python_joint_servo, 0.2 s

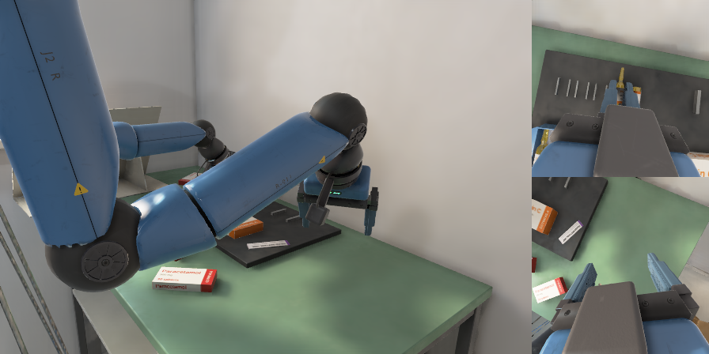R joints 10 3 114 23 -92 -40, 528 -209 145, 44 31 -84, 57 -82 0, 94. L joints 10 23 65 8 -53 -14, 697 303 40, 60 -1 -80, -1 -100 0, 15. Torso joints 721. Base. Camera 27 -622 405, 61 74 -28, 77 -63 2
right.servo_j([0.180, 0.047, 1.987, 0.400, -1.605, -0.690])
right.gripper.move(0.094)
left.servo_j([0.182, 0.401, 1.141, 0.147, -0.918, -0.245])
left.gripper.move(0.015)
torso.move(0.721)
base.move(0.000, 0.000, 0.000)

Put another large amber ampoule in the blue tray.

right.servo_j([0.180, 0.046, 1.988, 0.400, -1.605, -0.690])
left.servo_j([0.189, 0.360, 1.263, 0.133, -0.991, -0.242])
left.gripper.move(0.013)
